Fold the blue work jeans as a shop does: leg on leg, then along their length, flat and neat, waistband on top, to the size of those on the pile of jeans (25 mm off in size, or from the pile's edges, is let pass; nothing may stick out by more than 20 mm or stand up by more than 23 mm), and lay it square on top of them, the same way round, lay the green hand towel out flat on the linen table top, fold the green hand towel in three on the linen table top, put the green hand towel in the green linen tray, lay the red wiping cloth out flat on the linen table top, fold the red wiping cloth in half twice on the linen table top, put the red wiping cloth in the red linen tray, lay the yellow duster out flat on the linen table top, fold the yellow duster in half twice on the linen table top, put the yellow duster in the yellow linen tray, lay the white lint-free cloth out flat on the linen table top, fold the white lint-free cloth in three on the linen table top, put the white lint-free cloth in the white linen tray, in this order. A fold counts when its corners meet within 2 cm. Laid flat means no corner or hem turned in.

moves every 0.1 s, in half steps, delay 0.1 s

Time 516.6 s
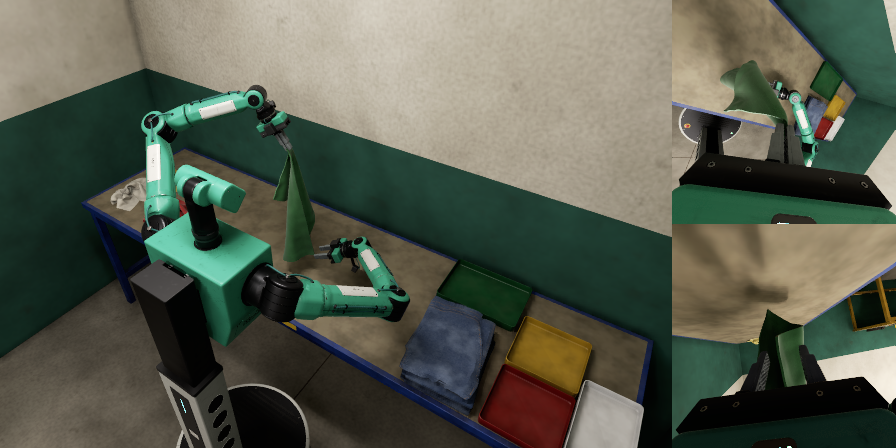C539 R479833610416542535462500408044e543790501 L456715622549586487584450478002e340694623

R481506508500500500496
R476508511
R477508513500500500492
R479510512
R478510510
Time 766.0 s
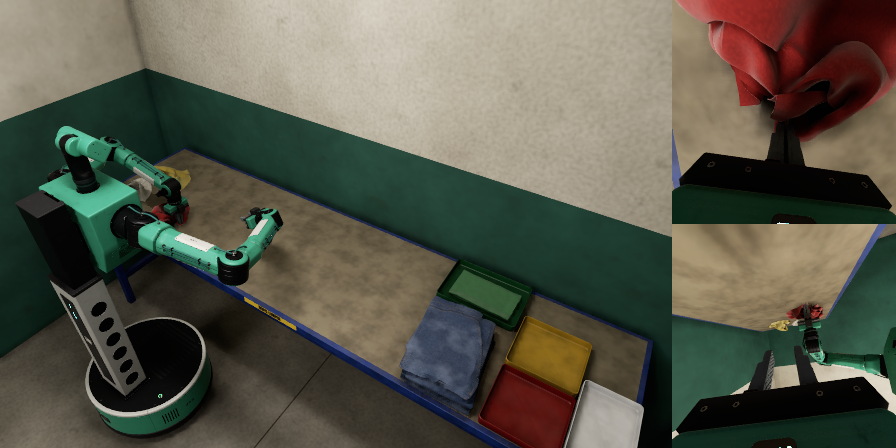C539 R399815649436542564430500429030e412772525 L303867702500600500557500582002e223783741

L497440502494500492500
L497426502492500491500
L495420503492498491500
L495418503493498490500
L497420502492498488500e461464500
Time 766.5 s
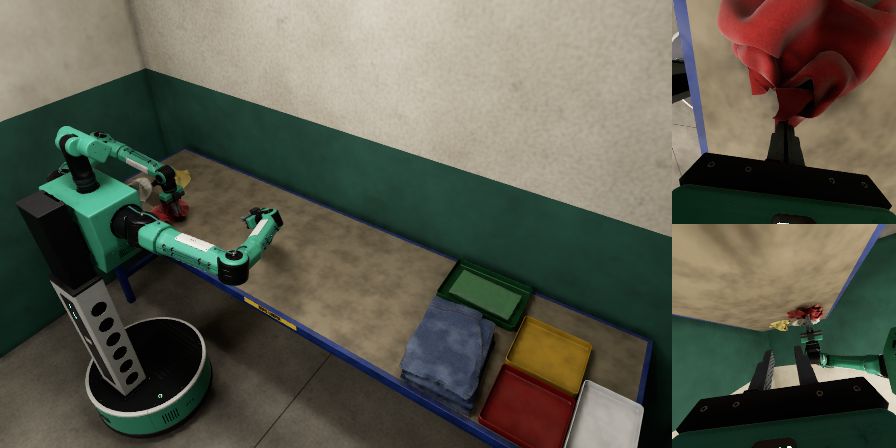C539 R399815649436542564430500429030e412772525 L302849703508599494556500583002e215776741

L501420502490498485500
L504420502489496484500
L504418502489496481500
L504420502489496481500
L504420502487496482500e461480493
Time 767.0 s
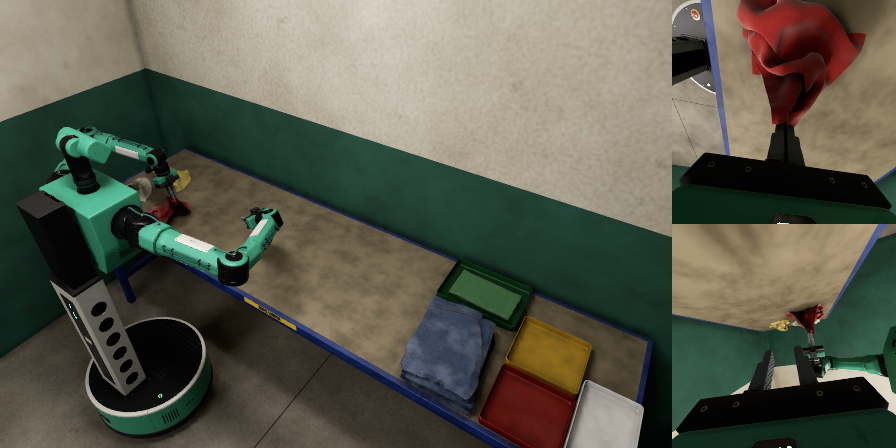C539 R399815649436542564430500429030e412773525 L303828704523596486554500584002e203769740

L506420501487496482500e465478492
L506420501489496481500
L506420501489496481500
L507416503487494482500
L509418499487494482500
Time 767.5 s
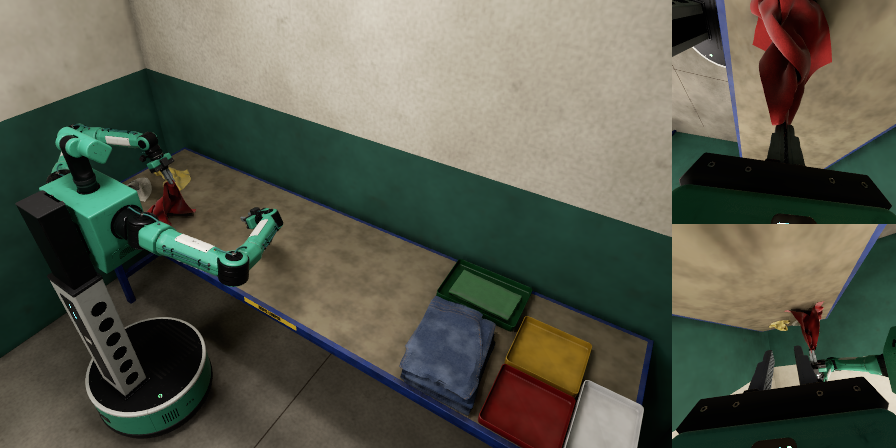C539 R399815649436542564430500429030e412773525 L305806705540589477550500586002e193764738

L515418497489494481500e489484495
L520420494492494481500e496482498
L523420494493494483500e503482501
L524422493493494483500e508484502
R497498499 L526422492490494482500e510484500
